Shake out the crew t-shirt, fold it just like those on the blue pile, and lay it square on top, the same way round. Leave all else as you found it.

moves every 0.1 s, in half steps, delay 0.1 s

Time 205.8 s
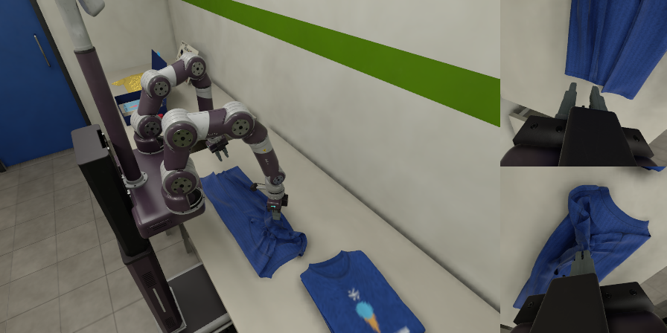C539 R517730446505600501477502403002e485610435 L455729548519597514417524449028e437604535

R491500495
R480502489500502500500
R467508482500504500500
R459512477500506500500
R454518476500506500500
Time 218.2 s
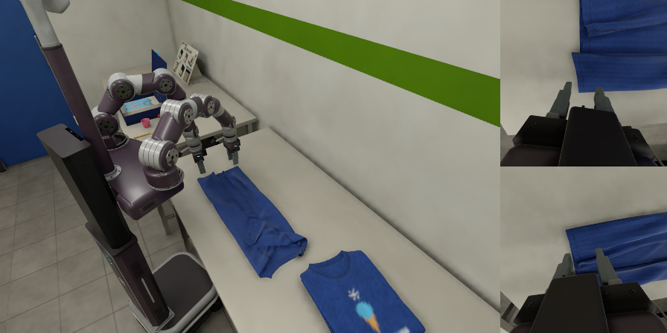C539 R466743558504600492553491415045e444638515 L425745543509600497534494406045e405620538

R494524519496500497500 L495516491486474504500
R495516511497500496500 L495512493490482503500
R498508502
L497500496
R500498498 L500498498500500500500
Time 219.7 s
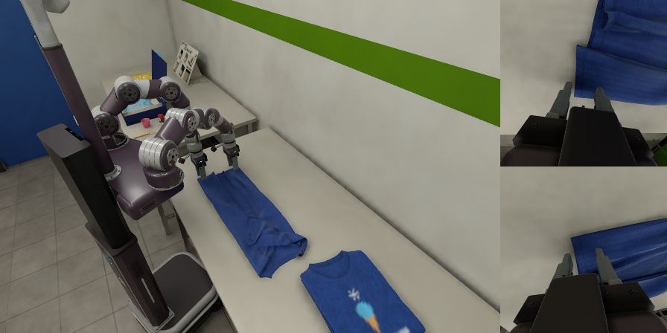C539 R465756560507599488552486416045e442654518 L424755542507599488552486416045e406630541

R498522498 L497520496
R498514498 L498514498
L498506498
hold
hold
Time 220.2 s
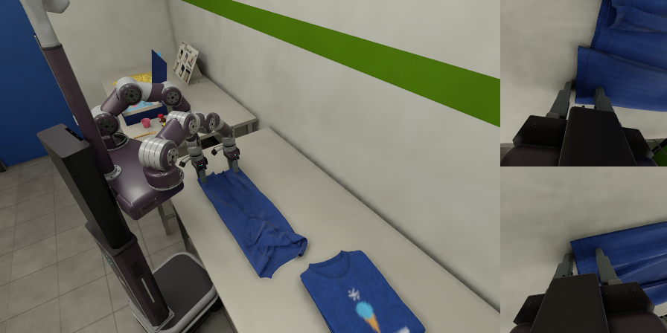C539 R465760561507599488552486416045e442658518 L423760541507599488552486416045e406635541

R500504498500500500497 L500500500500500500497
R500506498 L500502500
R499506496498500500497 L500502500500500500497
L500502500500500500497
R501506494498500498497 L502502498500500500497
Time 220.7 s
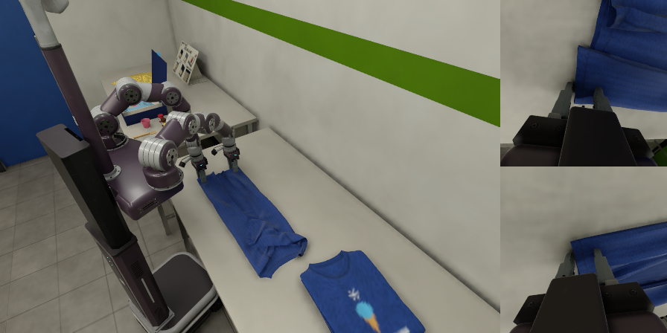C539 R465760561507599489552487416039e442659518 L424760542507599488552486416041e406635541

L500502498500500500497
R501506494498500500497
L500502498500500500497
R501504494500500498497
L500500498500500500497
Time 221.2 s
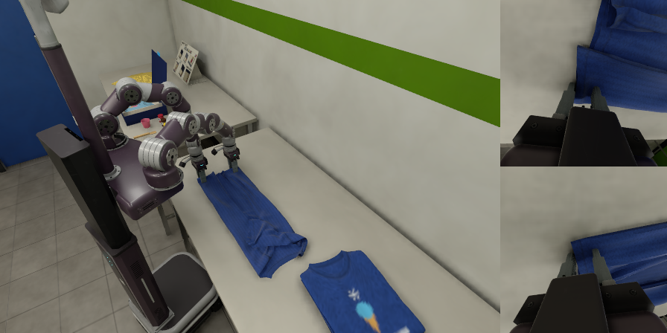C539 R464760561507599489552487416034e442659518 L424760542507599489552487416033e407635541

R501504494498500498497
L500500498500500498497
R501504494498500500497
L500500498500500500497
R501504494498500498497
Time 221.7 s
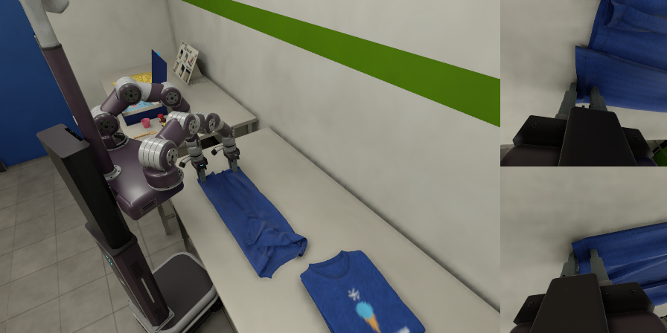C539 R465760561507599489552487416027e442659518 L424760542508599489552486416027e406635541

L500500498500500500497
R499504496500500500497
L500500500500500500497
R499504496500500500497
L500500498500500500497
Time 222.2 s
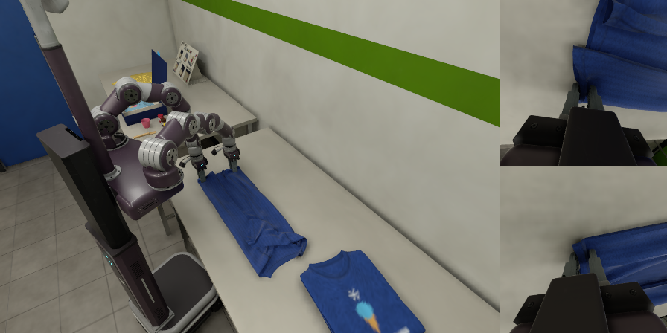C539 R465760561507599489552487416022e442659518 L424760541508599488552486416020e406636541

R500504498500500500497
L498500500500500500497
R500504498500500500497 L498500500
L498502498500500500497
R498504498500500500497
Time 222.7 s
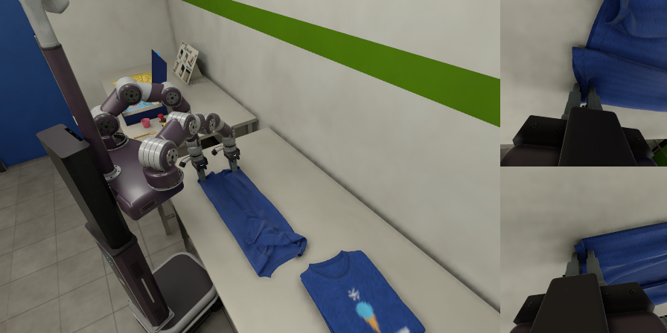C539 R465760560507599488552486416016e442659518 L424760542508599488552486416015e406635541

L498500498500500500497
R498504498500500500497
L498502500500500502497
R498504498502500500497
L498502500502500500497
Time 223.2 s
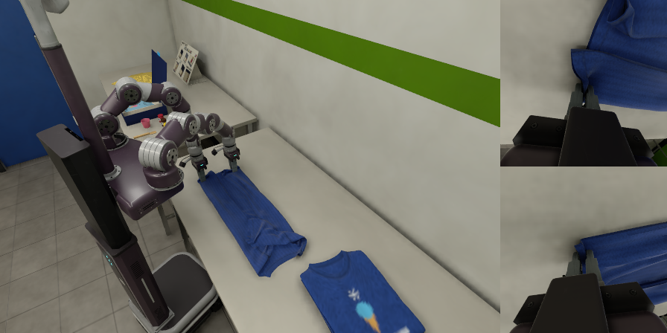C539 R465760560508599488552485416013e442659518 L424760541507599488552486416009e406635541

R498504498500500502497
hold
hold
hold
R498504498502500500494 L498502498
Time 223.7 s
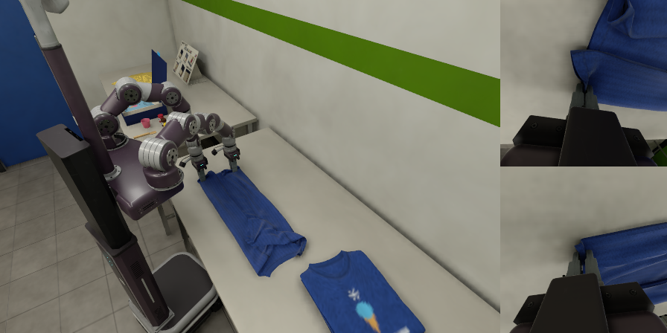C539 R465760560507599488552486416011e442659518 L424760542508599488552486416006e406635541

R498504498500500500494
R497504496500500500500
hold
hold
R501484492 L501482494
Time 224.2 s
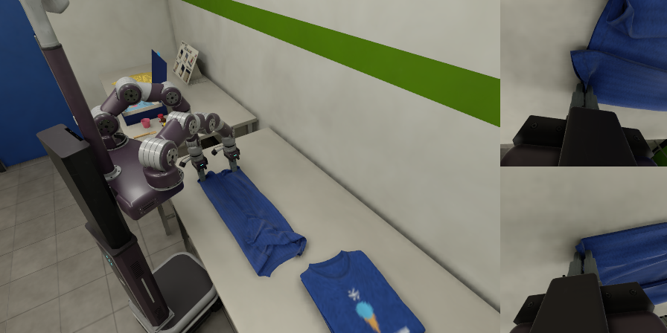C539 R465760561508599488552486416008e442659518 L424760542508599489552486416006e406635541

R505466489 L505462489
R506454487502500502500 L508452485
R506452483504500503500 L508454483
R508454483 L508456481
R508460485502500502500 L506460483
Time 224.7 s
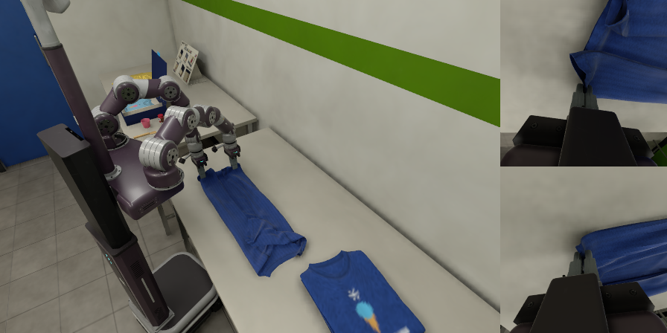C539 R466753558507599490552488416008e444648517 L426752539508599489552486416005e407627538

R505474491 L505474489
hold
hold
hold
L498498498
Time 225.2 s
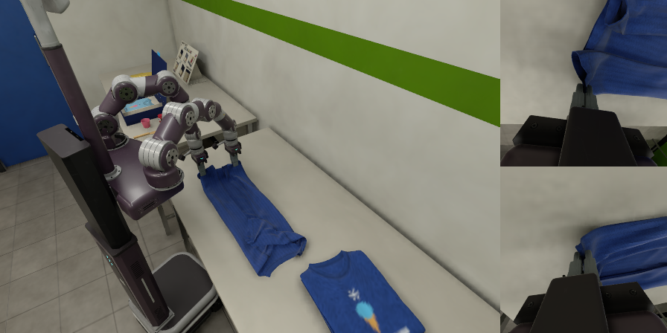C539 R468747556506599491553489416008e445642515 L427746537507599489552486416005e407621537

R501494494502500502500 L501492494
R508482483504500501500 L508478483
R516468470506500503500 L516462470502500502500
R525454458507500505500 L524446454
R530446452509500505500 L529438444502500502500
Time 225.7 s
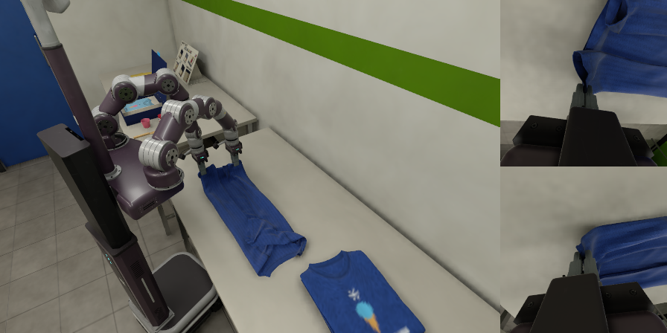C539 R469744553504600494553492415008e446637513 L429742534507599489552487416005e409617534

R533442447509500505500 L532436439502500502500
R531444445509500507500 L532438437502500502500
R531444445509500509500 L534438439502500502500
R529442444509500509500 L536440441502500502500
R529442446511500507500 L536442439
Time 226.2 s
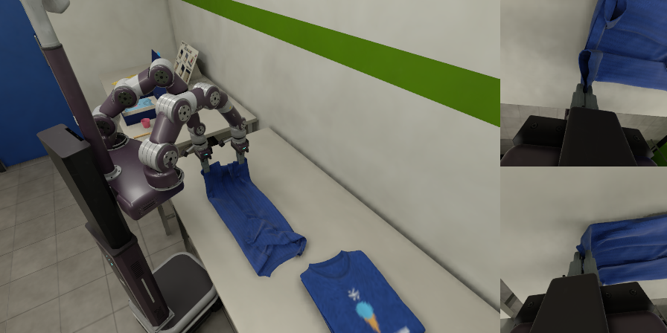C539 R478730540499600503553503415008e453620501 L437726519506600492553490416005e410603519

R529442446511500507500 L538444436500500502500
R531442445511500507500 L536444435500500502500
R530446450509500507500 L532446439502500502500
R521460461507500505500 L524456452
R513474474503500504500 L514472470
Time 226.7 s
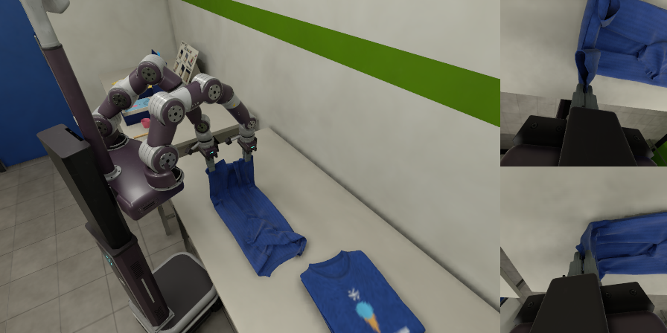C539 R486716526493599513552515416008e457606486 L447711503504600494553493415005e406596507

L504486487
R500496498
hold
hold
hold
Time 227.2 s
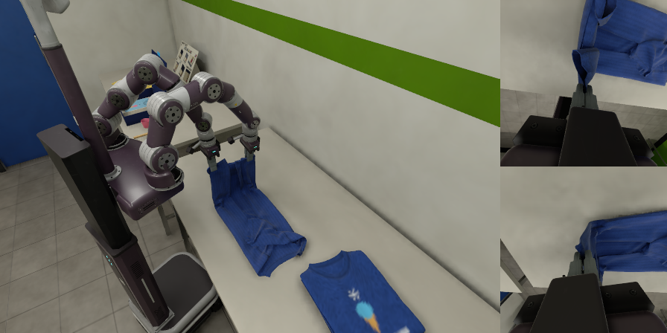C539 R488713523491599514552517416008e458605484 L450707499504600494553493415005e405594504

hold
R496496499
hold
L496498501
hold
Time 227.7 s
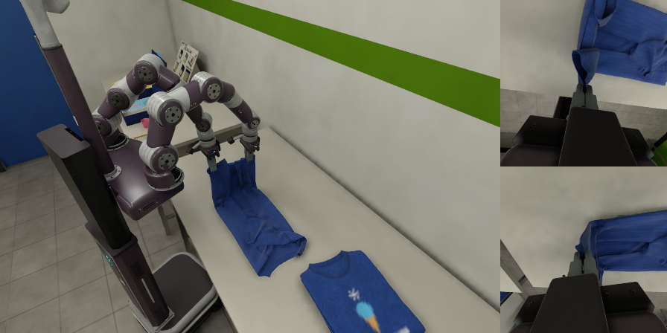C539 R488712523491599514552517416008e458604483 L449707499504600494553493415005e405594504

hold
hold
B499496500
B496487500
B491474500
R501498492 B487461500
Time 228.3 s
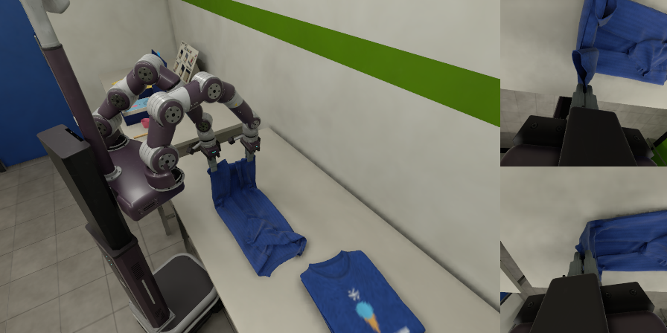C539 R489712521491599514552516416008e459604481 L451707497504600494553492415005e407594503

B484450500
R503498492502500502500 B482444501
B481440501
B481440500
B482444500
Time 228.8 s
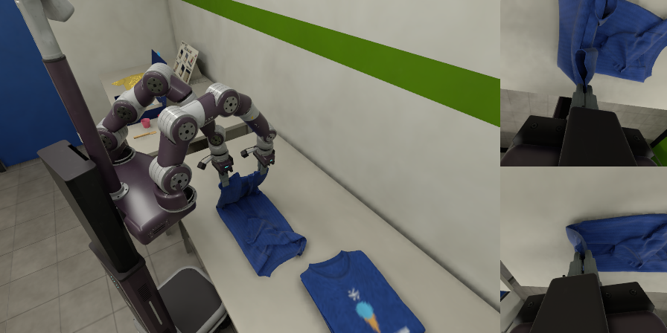C539 R505712495491598515552518416008e473604458 L467707471504600494553493415005e421594479

B484451500
L494498503500500500500 B488460500
R494498503 B491472500
B495486500
hold
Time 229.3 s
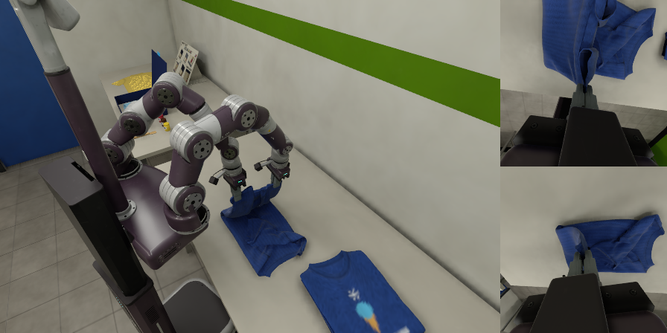C539 R517712475490598515552518417008e486604438 L479708452503600495553494415005e434594459

hold
hold
hold
hold
hold
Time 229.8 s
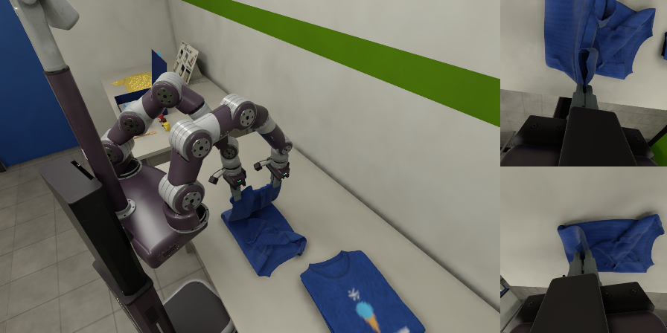C539 R517712476491598515552517416008e487604437 L478707452504600494553493415005e434594458

hold
hold
hold
hold
hold
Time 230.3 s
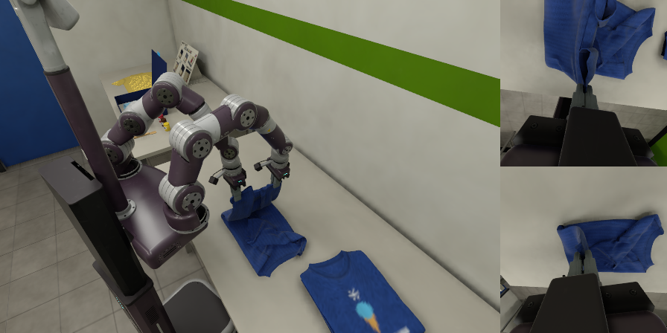C539 R517712476491598515552517416008e487604437 L478707452504600494553493415005e434594458

R506498485502500502500 L506500483
R513500474504500503500 L516502468
R521504461508500503500 L524508452502500500500
R528508452509500505500 L529514442
R529510448511502505500 L532520437
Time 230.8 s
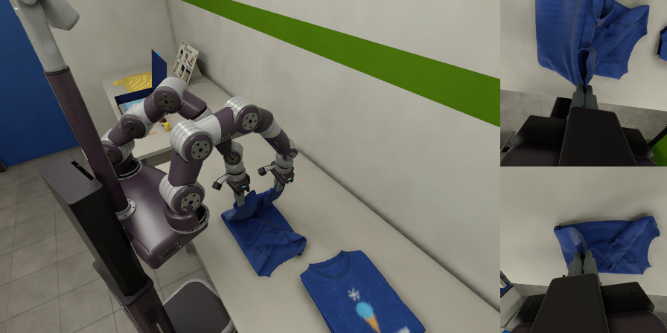C539 R521713470488598519552522417008e489605433 L482709445503600495553494415005e436597454

R526516450511502507500 L530526441500500500500
R524528454511500507500 L525538448500500500500
R521542459509500505500 L522548455500500500500
R518550465509500505500 L519556461500500500500
R516554470509500505500 L516560466
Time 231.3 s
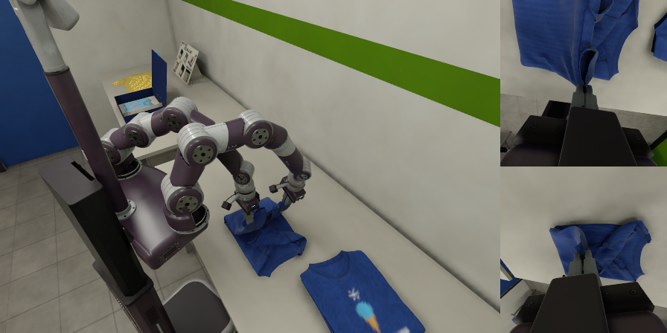C539 R528721458483594528550533420007e498611424 L490719431502600496553496415005e442609445

R514556472509500505500 L514564468
R512556472509502505500 L514564468502500498500
R512554472511502505500 L514562470
R514552470510500503500 L514560468
R516554470510500503500 L516562468
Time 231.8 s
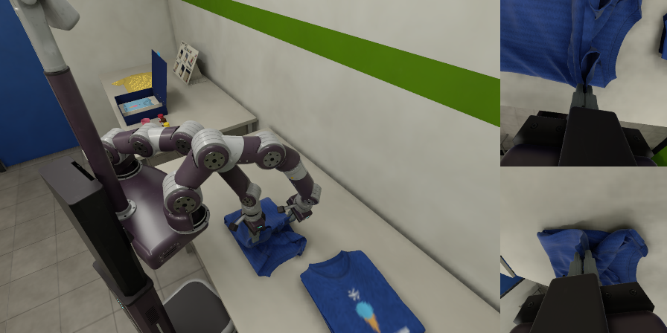C539 R532736450477590536547543423007e507625419 L495736422502600498553497415005e447626438

R516554470509500505500 L514562470
R511542476507500505500 L509552477
R506526483506502501500 L506534483
R499512492504502499500 L501516492
hold
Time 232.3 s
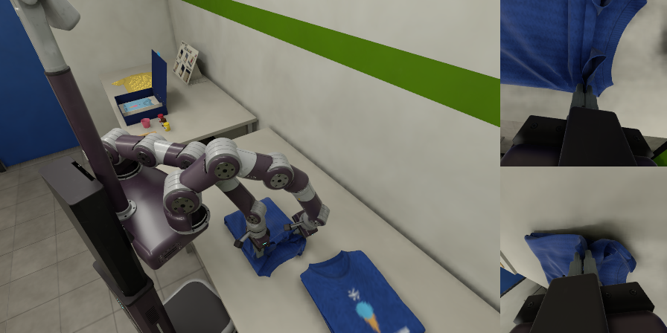C539 R536748444474587543545550426007e512639413 L498749416502600498553497415005e449643435

hold
hold
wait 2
R500498500 L498498500
hold
L498498500
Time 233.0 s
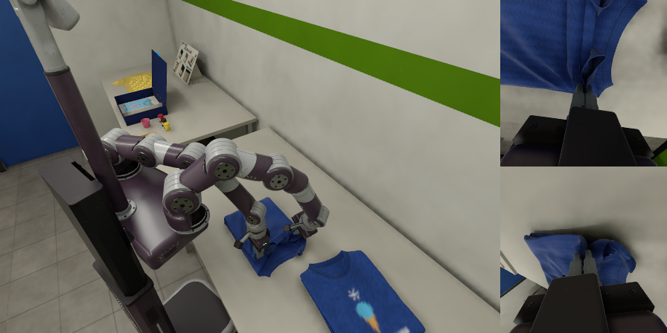C539 R536748444474587543545550426007e513640412 L498749416503600497553496415005e449644434

hold
L498498500
hold
R497502496 L497504496
R499512490 L497514490
R498520486 L494524487
R498520486 L496526484
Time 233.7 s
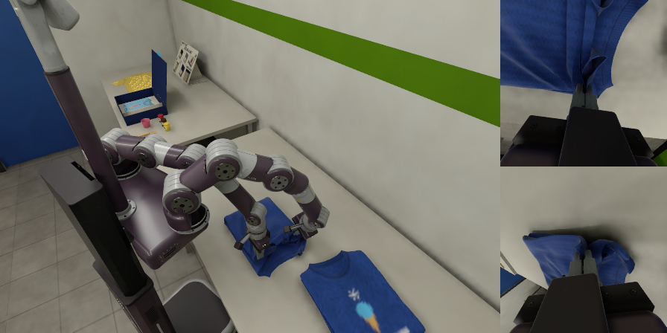C539 R536749443474587543545550426007e513641412 L498750415502600498553497415005e449646434

R499516490 L496520488
L497508494
hold
L496498501498500500500
hold
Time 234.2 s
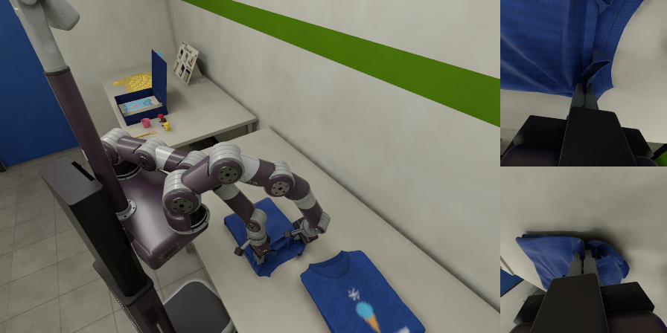C539 R536753441474587543545550426007e514645410 L498755413503600498553497415005e448651433

R498498498
hold
R498496498494500497521 L496498499500500500520
R498496500485500490500
R498496500478500487500 L496498501
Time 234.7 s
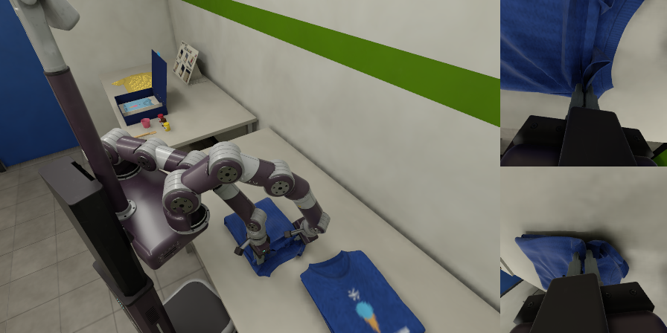C539 R536753441475588541546548425024e513644411 L498755413502600497553496415022e448651433

R498496498476500485500
R498496498480500489500
hold
hold
hold
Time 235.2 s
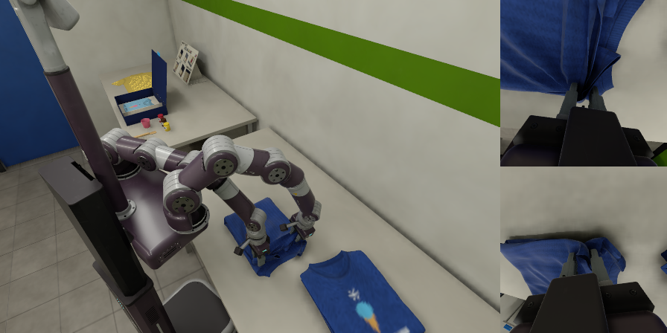C539 R536752441484595526550531419028e511638417 L498755413502600497553496415025e448651433

hold
R503498490493500495500 L504498487496500497500
R511500476487500492500 L511500474489500491500
R519500463482498488500 L519500463480500489500
R526500454478500487500 L524498456476500485500
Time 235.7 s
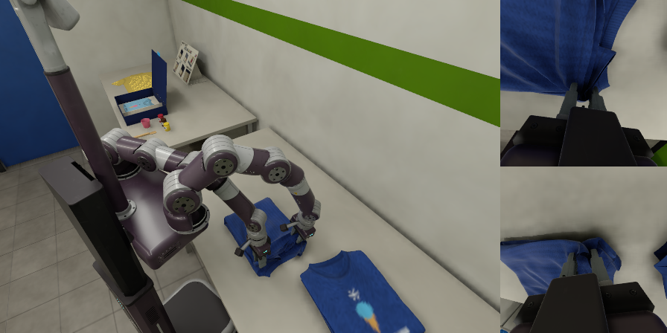C539 R538753438486597522550526418028e511637417 L500755410505600493553492416025e448651433

R528502454480500487500 L526498454476500485500
R523500459482500488500 L523494461478500487500
R512482472489500493500 L513480478485500490500
R505462489494500497500 L506460497491500493500
R496450501 L497450506
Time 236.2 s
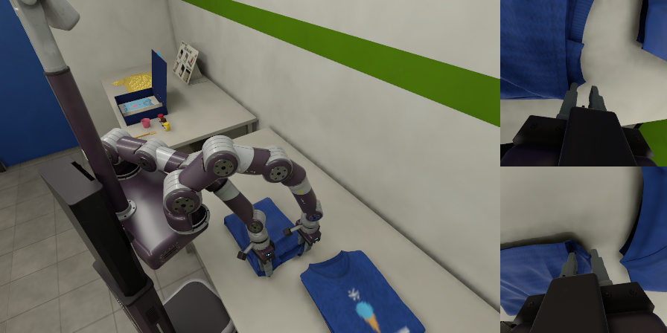C539 R544752428496600508552509415028e512635416 L506754401515596476551471419025e448652433

R493448505500500500500 L497446510
R495448505 L495448511
R497450506 L495452511
R497458506 L495460511
R497472504 L497472508
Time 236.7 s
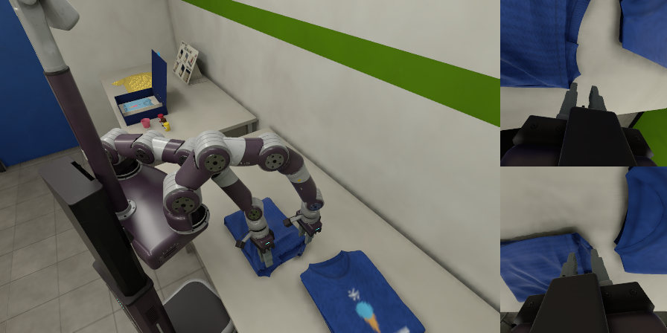C539 R544739429496600507552508415028e509624416 L506741403517595474550469419025e449638435

R496486503 L497484504
hold
hold
hold
R496496501 L496498501
R494496503 L494498503 B500499500
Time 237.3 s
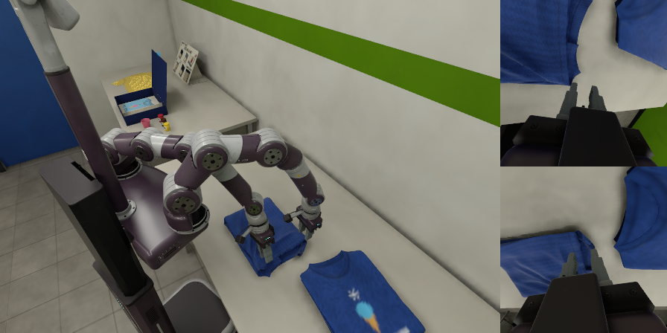C539 R544736430496600507552508415028e508621416 L506737404517595474550469419025e448634436

R493498507 L495498507 B499497500
R493498509 L493498509 B498495500
R491498509 L491498509 B498494500
R489498512 L489498512 B498492500
R486498516 L488498516 B497491500
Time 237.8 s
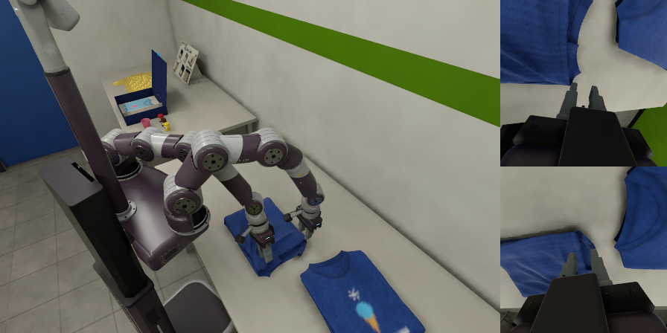C539 R544736430496600507552508415028e508621415 L506737404517595474550469419025e449633435

R486498518 L485500520 B497490500
R485498520 L483498520 B496489500
R485498522 L485498522 B496487500
R483498522 L483500522 B496486501
R483496524 L483498524 B496485501
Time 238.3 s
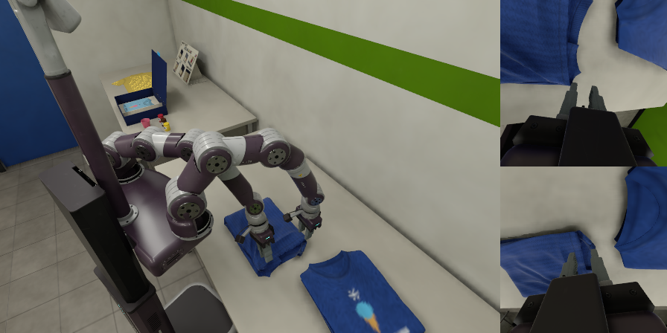C539 R543736430496600507552508415028e510620414 L506737405517595474550469419025e452630433

R481498527 L481498527 B495485500
R479498527 L480498529 B495485500
R479496527 L477498527 B495484500
R480496529 L478498529 B495483500
R482498529 L480498529 B495484500
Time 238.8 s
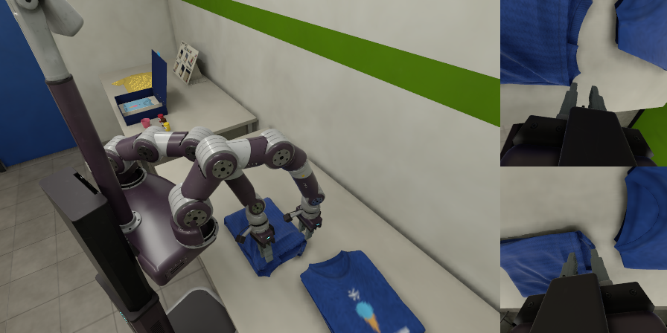C539 R543736430496600507552508415028e512619412 L506737405517595474550469419025e457626429

R482498529 L480500529 B495484500
R480498529 L482498529 B495484500
R479498527 L479498527 B495484501
R481498525 L479498525 B495485501
R483496522 L481500525 B495486500
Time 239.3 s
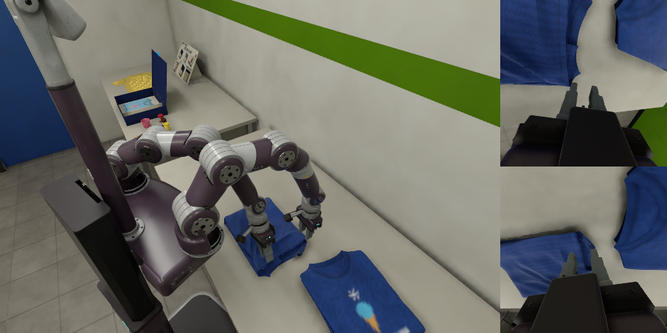C539 R544736430496600507553508415028e514619409 L506737405517595474551469420025e461623426

R483496522 L481500525 B496487500
R483498522 L483498520 B496487500
R485498522 L485498520 B496488500
R488498518 L486498518 B497490500
R488498514 L486498514 B497491500
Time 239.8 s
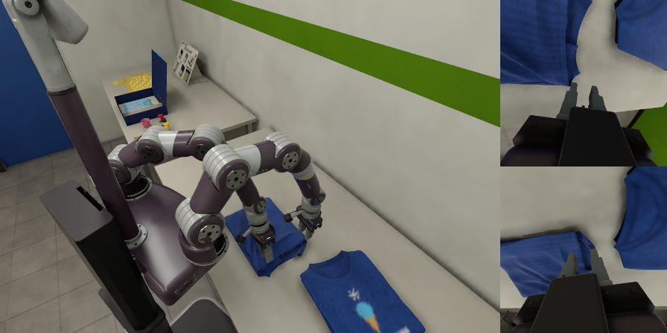C539 R544736430496600507553508415028e516619407 L506737404517595474551469420025e464621424

R488498514 L488500514 B497492500
R489498510 L489498512 B498494500
R493496507 L491498507 B499496500
B499497500
R497498504 L496500503
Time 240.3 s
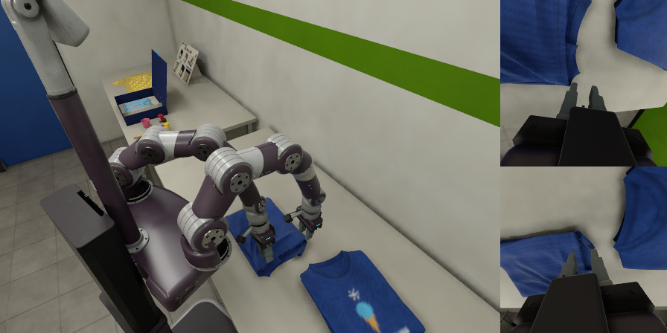C539 R544736430496600507552508415028e516619405 L506737404517595474551469419025e465620423

L496498501
hold
hold
R498498498
hold
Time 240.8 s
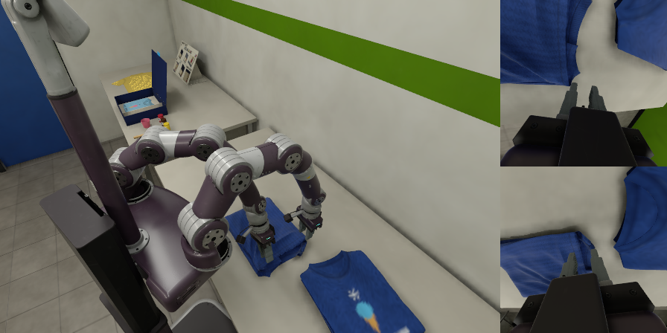C539 R544736430496600507553508415028e516619405 L506737404517595474551469420025e465620423

hold
hold
R497502504502500500534 L494502501504500503537
R497506508502500502500 L490506503511500507500
R498510512504500503500 L486510504517500510500
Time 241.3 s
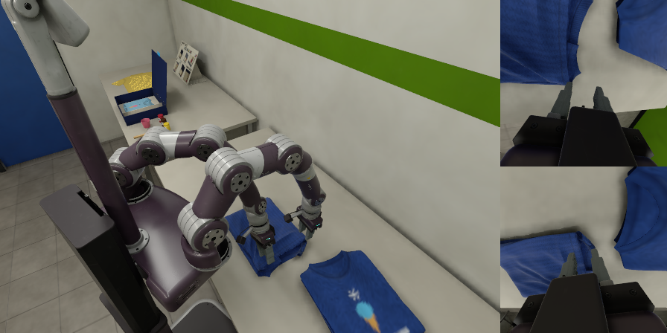C539 R544736430496600508553509415045e517619405 L506738404515596476551472419058e465620422

R496512517 L484512504522500513500
R496512517506500501500 L484512504524500515500
R496512515506500503500 L485512506524500515500
R498514514506500503500 L485514508524500513500
R496516515504500503500 L487516508524500513500
